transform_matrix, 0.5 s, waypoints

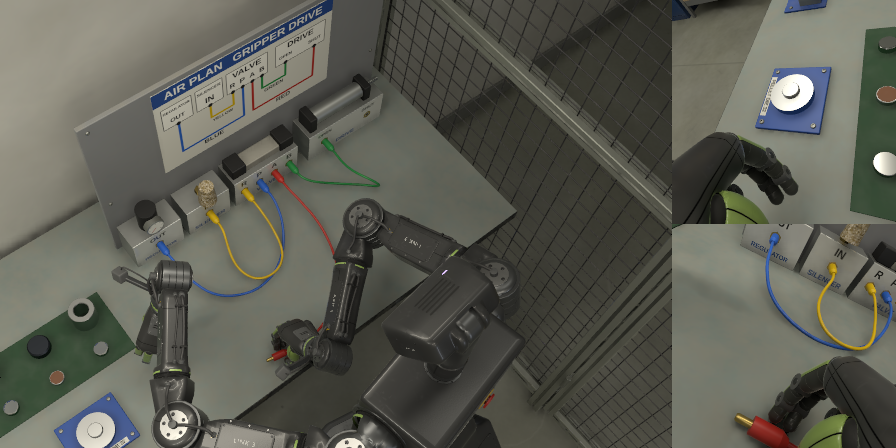R 346 46 16, 12 16 -98, 92 -39 5, 23, tips 15 27 124, 24 65 125, 6 66 125, -10 40 66, -22 39 59. L 560 236 116, 28 -11 -96, 43 -88 22, 30, tips 15 -24 124, 24 -69 126, 6 -70 125, -10 -40 66, -21 -39 59. Base. Camera -80 567 1856, 26 -41 -88, -77 -63 6
right matrix: 0.372 0.921 0.117 0.346 0.908 -0.387 0.159 0.046 0.192 0.047 -0.980 0.016; gripper: 0.023; thumb: 0.015 0.027 0.124; index: 0.024 0.065 0.125; middle: 0.006 0.066 0.125; ring: -0.010 0.040 0.066; little: -0.022 0.039 0.059
left matrix: 0.861 0.428 0.276 0.560 0.470 -0.876 -0.107 0.236 0.196 0.222 -0.955 0.116; gripper: 0.030; thumb: 0.015 -0.024 0.124; index: 0.024 -0.069 0.126; middle: 0.006 -0.070 0.125; ring: -0.010 -0.040 0.066; little: -0.021 -0.039 0.059
base: 0.000 0.000 0.000

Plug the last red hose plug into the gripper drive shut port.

right matrix: 0.371 0.921 0.121 0.347 0.909 -0.387 0.157 0.046 0.191 0.051 -0.980 0.014; gripper: 0.000; thumb: 0.016 0.040 0.121; index: 0.023 0.058 0.123; middle: 0.006 0.060 0.123; ring: -0.010 0.040 0.061; little: -0.020 0.040 0.055
left matrix: 0.861 0.428 0.276 0.560 0.470 -0.876 -0.106 0.236 0.197 0.221 -0.955 0.117; gripper: 0.031; index: 0.023 -0.069 0.126; ring: -0.010 -0.040 0.065
